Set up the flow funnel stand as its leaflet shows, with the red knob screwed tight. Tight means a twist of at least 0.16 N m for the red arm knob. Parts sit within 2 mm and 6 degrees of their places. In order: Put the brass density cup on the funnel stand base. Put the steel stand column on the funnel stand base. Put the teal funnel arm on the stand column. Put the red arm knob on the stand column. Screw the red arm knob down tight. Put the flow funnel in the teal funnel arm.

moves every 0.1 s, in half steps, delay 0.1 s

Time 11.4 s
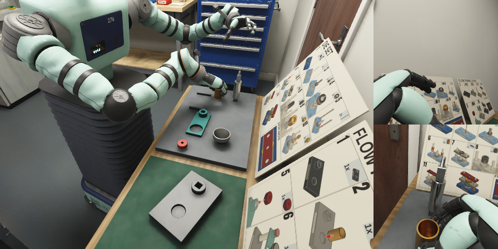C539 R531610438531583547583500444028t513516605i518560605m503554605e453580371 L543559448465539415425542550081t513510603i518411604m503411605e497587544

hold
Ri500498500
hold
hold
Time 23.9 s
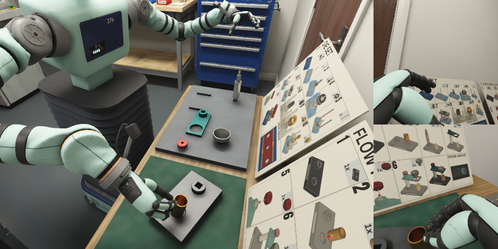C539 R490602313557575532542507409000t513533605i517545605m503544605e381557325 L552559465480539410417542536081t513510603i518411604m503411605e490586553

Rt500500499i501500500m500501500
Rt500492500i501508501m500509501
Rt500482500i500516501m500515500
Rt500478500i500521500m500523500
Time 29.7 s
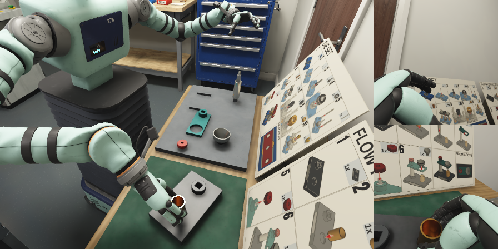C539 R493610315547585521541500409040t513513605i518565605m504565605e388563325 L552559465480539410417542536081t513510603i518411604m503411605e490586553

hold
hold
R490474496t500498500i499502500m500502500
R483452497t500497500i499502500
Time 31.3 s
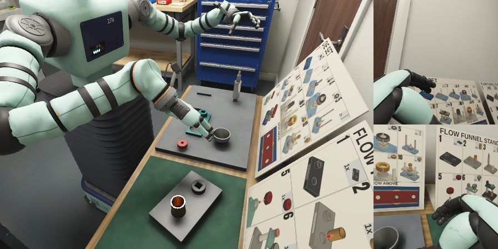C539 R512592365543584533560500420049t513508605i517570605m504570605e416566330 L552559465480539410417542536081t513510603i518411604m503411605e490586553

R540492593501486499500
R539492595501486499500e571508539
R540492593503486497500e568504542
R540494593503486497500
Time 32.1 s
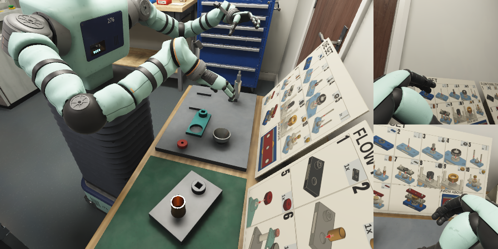C539 R531591407536583542575501434049t513508605i517570605m504570605e445570352 L552559465480539410417542536081t513510603i518411604m503411605e489586553

R537506576501490496500e544500555
R531508562500494497500
R526508545501496499500
R517508531
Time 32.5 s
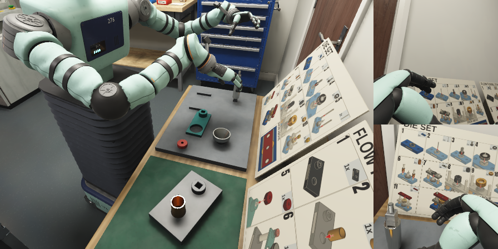C539 R539593422535583545579500439049t513508605i517570605m504570605e454570363 L552559465480539410417542536081t513510603i518411604m503411605e489586553

R507504516
hold
hold
hold
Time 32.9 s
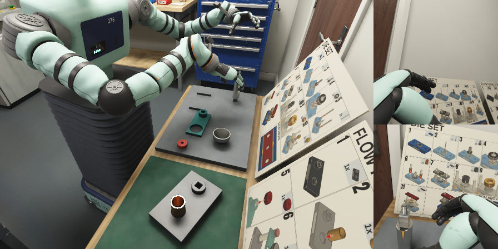C539 R540594424535582545579500439049t513508605i517570605m504570605e455570365 L552559465480539410417542536081t513510603i518411604m503411605e489586553

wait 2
R497496497
hold
R497496497
hold
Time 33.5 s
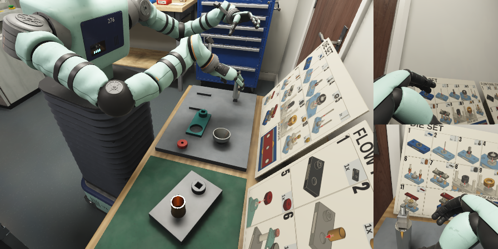C539 R540594423535582545579500439049t513508605i517570605m504570605e454570365 L552559465480539410417542536081t513510603i518411604m503411605e489586553

hold
R507506513t500503500i500497500m500497500
R519516527t500505500i500495500m500495500
R523518534m500495500
R523518534t500505500i500495500m500495500
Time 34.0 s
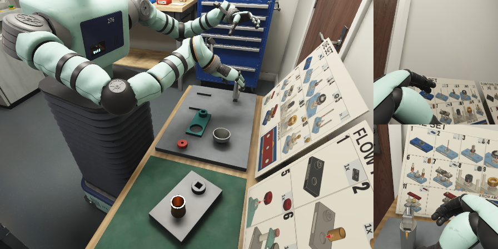C539 R543597427535582545579500439043t513511605i517567605m504567605e457571370 L552559465480539410417542536081t513510603i518411604m503411605e489586553

R517514525t500501500i500499500m500499500
R510508518t500506499i500496499m500498499
R504502510t499500500i500499500m500499500
Rt500504500i500497500m500498500
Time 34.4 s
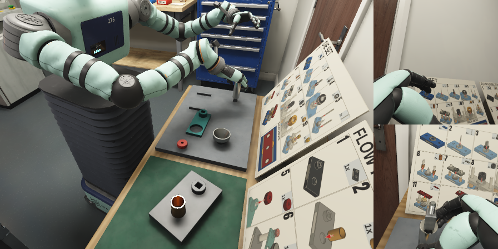C539 R547600432535582545579500439036t513515604i517564605m504564605e459572376 L552559465480539410417542536081t513510603i518411604m503411605e489586553

Rt500499500i500500501m500499500
hold
Rt500502500i500498500m500497500
Rt500504500i500494500m500495500
hold
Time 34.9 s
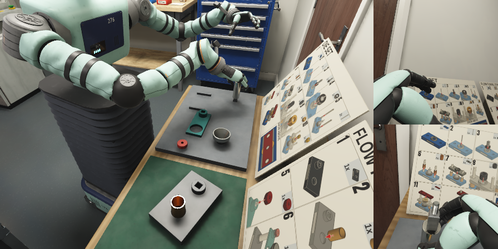C539 R547600433535582545579500439031t513517604i517561606m504561605e459572376 L552559465480539410417542536081t513510603i518411604m503411605e489586553

Rt500504500i500494500m500495500
Rt500504500i500494500m500495500
Rt500504500i500494500m500495500
Rt500499500i500499500m500495500
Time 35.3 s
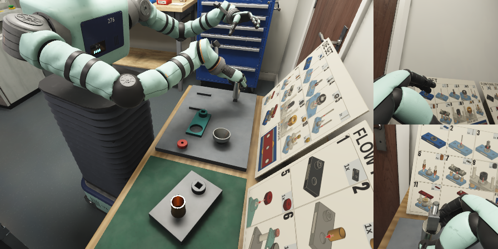C539 R547600433535582545579500439022t513520605i517555606m504555605e459572376 L552559465480539410417542536081t513510603i518411604m503411605e489586553

Rt500504499i500496498m500499499
Rt501513497i500492497m500498499
Rt502521494i500488496m500496498
Rt502522494i500487496m500495498
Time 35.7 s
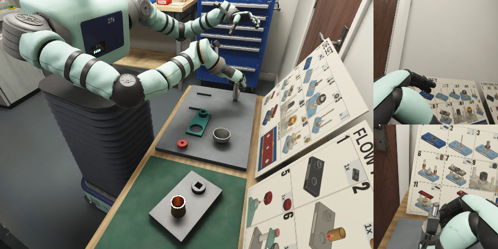C539 R547600433535582545579500439020t513521604i518554605m504555605e459572376 L552559465480539410417542536081t513510603i518411604m503411605e489586553

Ri499486496m500493498
Rt501514496i499490497m500495498
hold
hold
R496476499
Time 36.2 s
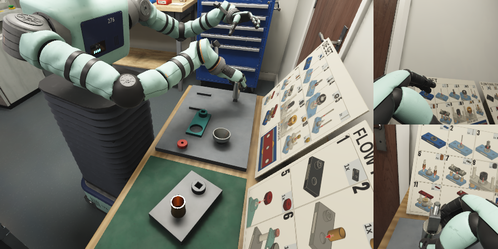C539 R547600433535582545579500439019t513522604i518553605m503554605e459572376 L552559465480539410417542536081t513510603i518411604m503411605e489586553

R496454496e507474493
R490434482t502515496
R480426461500502500500t502517495i499488496m500494498
R469438432500506500500t502519494i499487496
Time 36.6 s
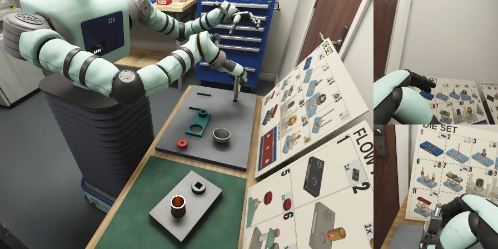C539 R546591430535582545579500439019t513522604i518553605m503554605e459566371 L552559465480539410417542536081t513510603i518411604m503411605e489586553

R460456410500508500500t502520493i499487495
R457472398500510500500e459494425
R456482397500512500500m501493497e453494425
R456488397499512501500
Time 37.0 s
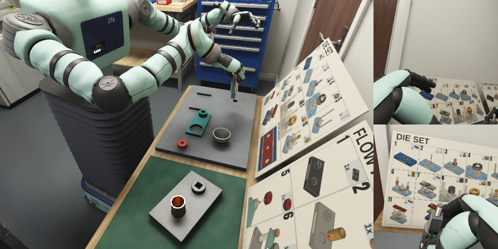C539 R538583411538582543575500433019t512522604i517553605m503554605e450565355 L552559465480539410417542536081t513510603i518411604m503411605e489586553

R454490396499512501500
R454490396500512500500
R454492396500512500500
R454492396499512501500
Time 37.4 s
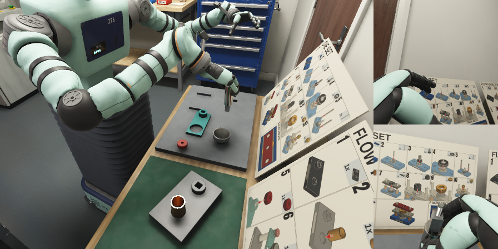C539 R529581388542582539568500427019t512522604i517553605m503554605e436565341 L552559465480539410417542536081t513510603i518411604m503411605e489586553

R454492396499512501500
R454492396499512501500e429484455
R454494396500512500500e429482461
R456494397500512500500e429486466
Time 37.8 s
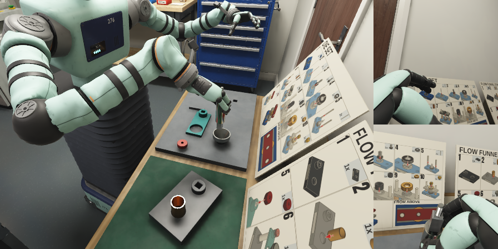C539 R520581365545582535562500421019t512522604i517553605m503554605e420563331 L552559465480539410417542536081t513510603i518411604m503411605e489586553

R456498397500512500500e431486473
R456502400499512501500
R457508404499510501500
R464518420500508500500t504520494
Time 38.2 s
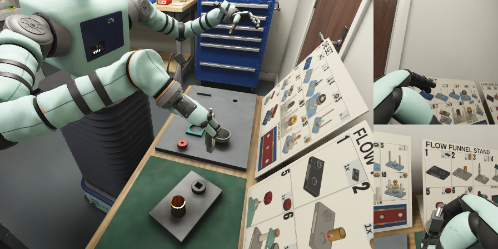C539 R511582343547583531555500416019t512522604i517553605m503554605e405560326 L552559465480539410417542536081t513510603i518411604m503411605e489586553

R471524435500508500500
R481526459
R489526480
R493516493
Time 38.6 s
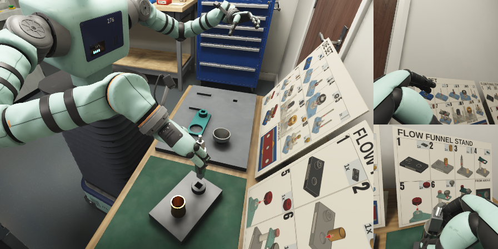C539 R506588330548583529551500414019t513522604i517553605m503554605e399561325 L552559465480539410417542537081t513510603i518411604m503411605e489586553

hold
hold
hold
R499494501
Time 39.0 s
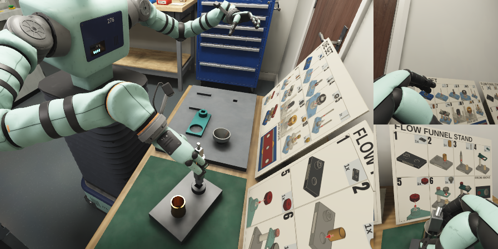C539 R506590330548583529551500414019t513522604i517553605m503554605e398562325 L552559465480539410417542537081t513510603i518411604m503411605e489586553

hold
R500494503
hold
R497494503
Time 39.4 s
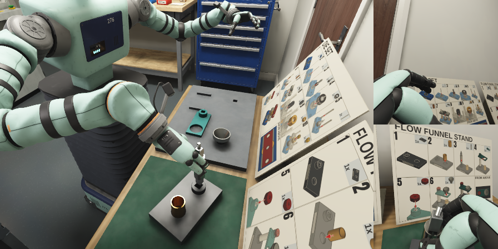C539 R506590330548583529551500414019t513522604i517553605m503554605e399562325 L552559465480539410417542536081t513510603i518411604m503411605e489586553

hold
hold
hold
R499498501496498504500
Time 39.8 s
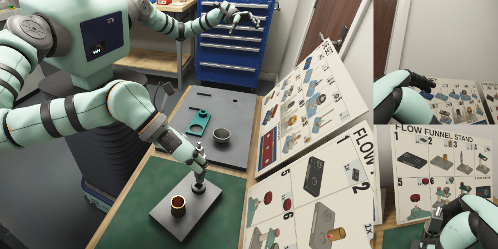C539 R506590330548583529551500414019t513522604i517553605m503554605e399562325 L552559465480539410417542536081t513510603i518411604m503411605e489586553

R500502503492494509500
R500504503492496506500
R499504501t502520494i500487496
R497504500500500500500
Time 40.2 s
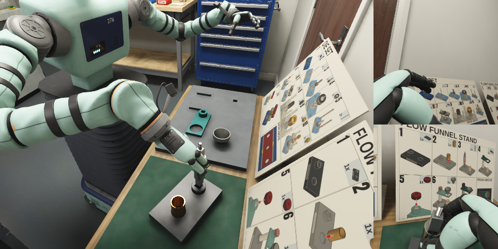C539 R506591330544586526553498415019t513522604i517553605m503554605e401562326 L552559465480539410417542536081t513510603i518411604m503411605e489586553

R496506499
R496506501
R497506503
R499506501
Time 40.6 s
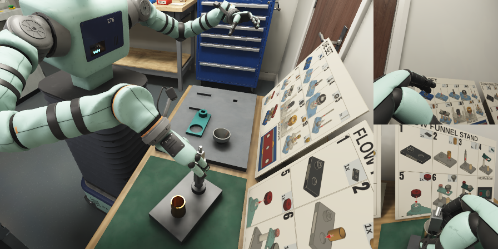C539 R506594330544586526553498415019t513522604i518553605m503554605e400563326 L552559465480539410417542537081t513510603i518411604m503411605e489586553

R497506500
R497506500
R497506500
R497506503
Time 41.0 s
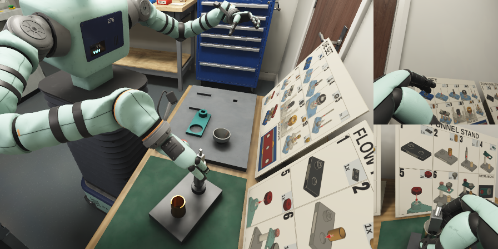C539 R506596330544586526553498415019t513522604i518553606m503554605e400565326 L552559465480539410417542536081t513510603i518411604m503411605e489586553

R497506503
R497504500
R497504500
hold
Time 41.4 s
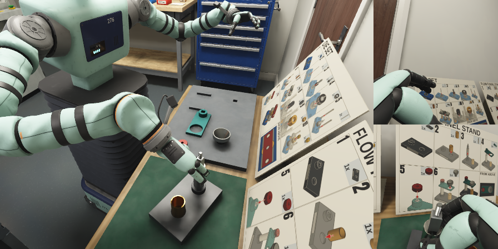C539 R506599330544586526553498415019t513522604i518553606m503554605e400566326 L552559465480539410417542536081t513510603i518411604m503411605e489586553

R497498500
hold
R499498501
hold
hold
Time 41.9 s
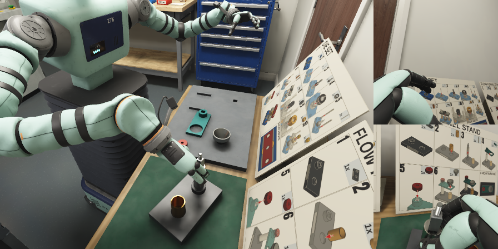C539 R506599330544586526553498415020t513521604i518554606m503555605e400566326 L552559465480539410417542536081t513510603i518411604m503411605e489586553

Rt501515496i499490497m500495499
Rt500505499i500497499m500498500
Rt500499500i500501500m500501500
Rt500499500i500501500
Rt500498500i500502500m500502500
Rt500498500i500502500m500503500
Rt500495500i500507500m500506500
Rt500493500i500510500m500509500
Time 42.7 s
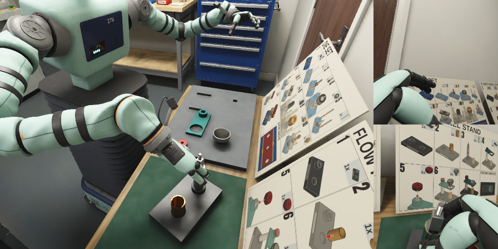C539 R506599330544586526553498415026t513519605i518557606m503558605e400566326 L552559465480539410417542536081t513510603i518411604m503411605e489586553

R497496500
hold
hold
hold
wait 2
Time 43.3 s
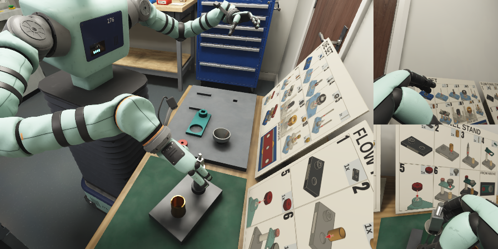C539 R506599330544586526553498415040t513513605i518566606m503566605e400566326 L552559465480539410417542536081t513510603i518411604m503411605e489586553

R477488489t500495500i499505500m500505500
R459476479t500490500i499511500m500511500
R455454480499498501500t500485500i500516500m500516500
R460430489497494503500t500485500i500514500m500515500
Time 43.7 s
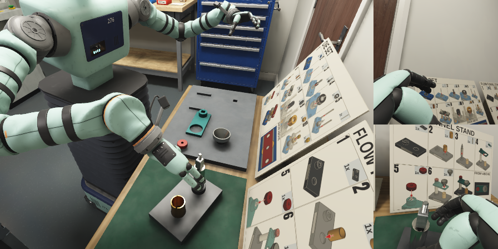C539 R500594327544586526554498416058t513504605i517575606m503575605e393561325 L552559465480539410417542537081t513510603i518411604m503411605e489586553

R473416513496490504500
R487414541494486506500
R500428568493482507500i500501500
R509446588493480507500
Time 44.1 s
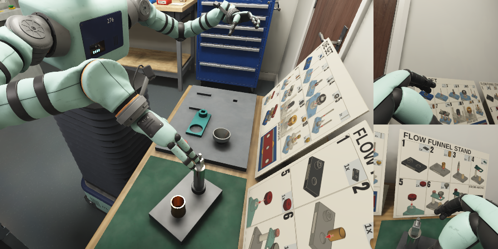C539 R496577335538589526562496421078t513494605i518584606m503584605e393551323 L552559465480539410417542536081t513510603i518411604m503411605e489586553

R516466598493480507500
R519478600493480507500
R520488602492480509500
R523494602492480509500
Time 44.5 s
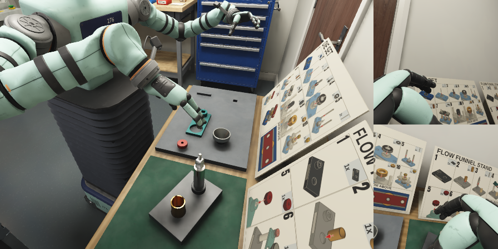C539 R500573356529592525573496431078t513494605i518585606m503585605e407550325 L552559465480539410417542536081t513510603i518411604m503411605e490586553

R525498603492480509500
R525502603492478509500
R523512602493478507500
R522524597493480507500
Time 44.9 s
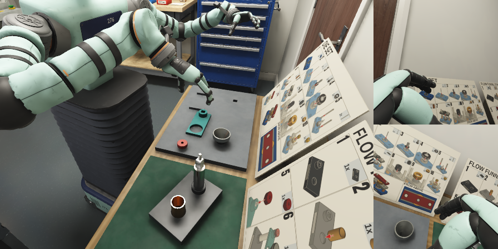C539 R506575379519595523583497444078t513494605i518585606m503585605e425550331 L552559465480539410417542536081t513510603i518411604m503411605e489586553

R520538588493480507500
R519554581493480507500
R514568565493482504500
R510576549493484504500
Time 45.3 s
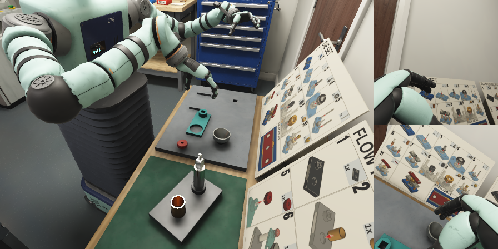C539 R510587396511598519590498457078t513494605i518585606m503585605e438557340 L552559465480539410417542536081t513510603i518411604m503411605e489586553

R506576534496486504500
R503568520497490503500
R500554508499494501500
R499540504499496501500
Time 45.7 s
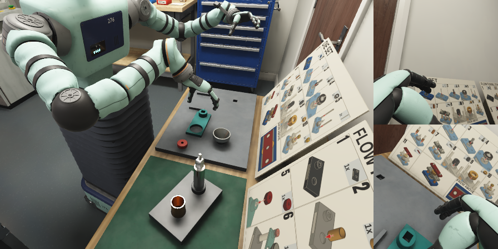C539 R512602402506598516593500464078t513494605i518585606m503585605e440566344 L552559465480539410417542536081t513510603i518411604m503411605e489586553

R497520500
hold
hold
R497496500
R497500500t500502500m500497500
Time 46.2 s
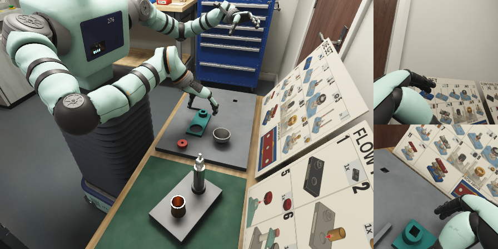C539 R512605402506599516594500465078t513494605i518585606m503585605e440568345 L552559465480539410417542536081t513510603i518411604m503411605e489586553

R499512501t500505500i500495500m500495500
R500524506i500492500
R500530506t500504500i500496499m500495500
R500532503t500504500i500499499
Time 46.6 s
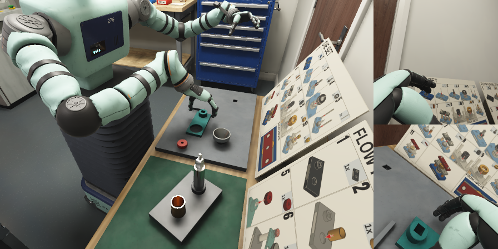C539 R512610403506599516594500465067t513499605i518578606m503580605e440571346 L552559465480539410417542536081t513510603i518411604m503411605e489586553

R500526503501500499500t500502500i500502500m500499500
R497518503t500509501i500495501m500497500
Rt500501500i500498500m500499500
R497500500t500508500i500493500m500497500
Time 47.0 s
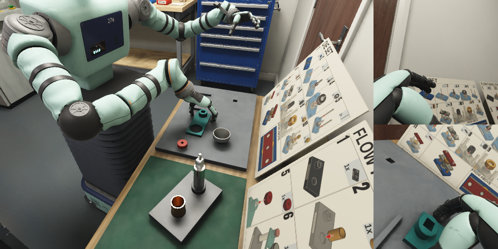C539 R512615403506598516594500465059t513505605i518576606m503577605e439574347 L552559465480539410417542536081t513510603i518411604m503411605e489586553

Rt500514500i500490500m500494500
Rt500497499i500502499m501500500
Rm500501500
Rt500491499i500505499
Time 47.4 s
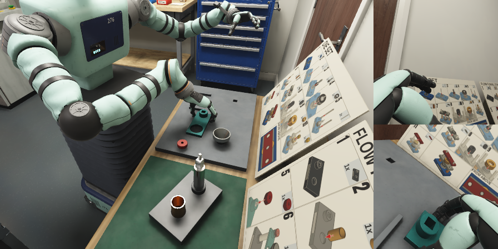C539 R512615403506598516594500465057t513505605i518575605m504575605e439574347 L552559465480539410417542536081t513510603i518411604m503411605e489586553

Rt500498500i500501500m500494500
Ri500498500m500488500
Rt500501500i500498500
Rt500505500i500496500m500501500
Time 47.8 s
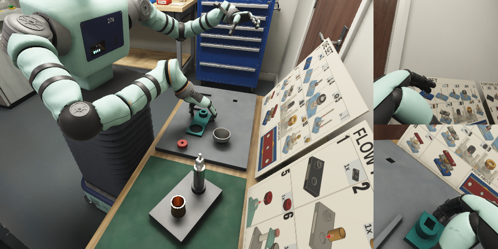C539 R512615403506598516594500465056t513503605i518575605m504568605e439574347 L552559465480539410417542536081t513510603i518411604m503411605e489586553

Rt500512500i500492501m500502500
Rt501521499i500487500m500500499
Ri500488499m500496499
Rt500520497i500486498m500490498
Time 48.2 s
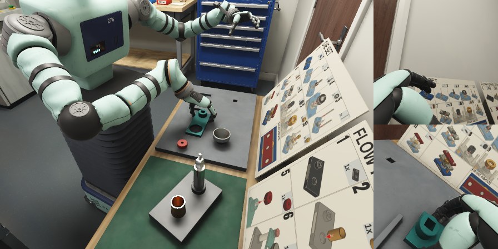C539 R512615403506598516594500465049t513508605i518570606m504571605e439574347 L552559465480539410417542536081t513510603i518411604m503411605e489586553

hold
Rm500490499
hold
R497496500
hold
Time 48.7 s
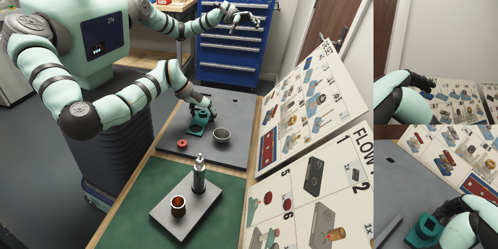C539 R512615403506598516594500465049t513508605i518569605m504569605e439574347 L552559465480539410417542536081t513510603i518411604m503411605e489586553

R497486500
R497468500
R497446494
R496426484499504501500
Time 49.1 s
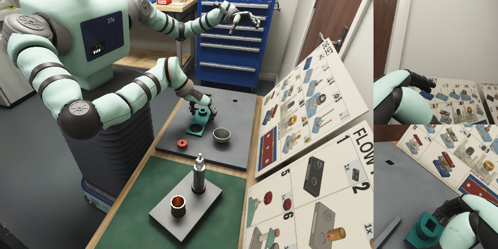C539 R512611403506598517594500465049t513508605i518569605m504569605e440571346 L552559465480539410417542536081t513510603i518411604m503411605e489586553

R494414466497506500500
R491414446497508500500
R488420427497510503500
R487432414497512503500
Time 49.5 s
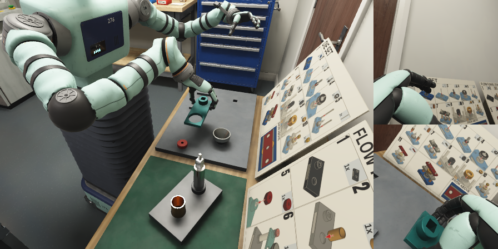C539 R511593395507599515592500460049t513508605i518569605m504569605e437559340 L552559465480539410417542536081t513510603i518411604m503411605e489586553

R488444407496512501500
R488452401496512501500t502521497i499488499
R488460398497512503500
R487464397497512503500
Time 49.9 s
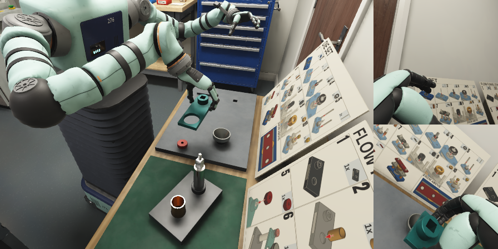C539 R509582374507599512588500452048t513508605i518569605m503569605e427551332 L552559465480539410417542536081t513510603i518411604m503411605e489586553

R485468395496514501500
R485472395496514501500
R487476397496512501500
R487480400496510501500
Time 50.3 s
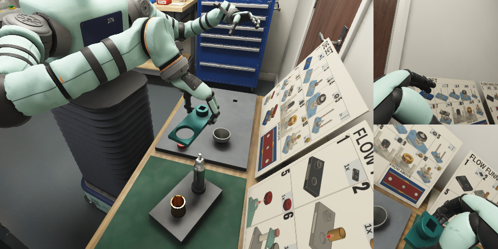C539 R507576351506599510583501444048t514508605i517569605m503569605e417547327 L552559465480539410417542536081t513510603i518411604m503411605e489586553

R487488408496510501500
R488502421497508500500
R493514442497506500500
R494522466
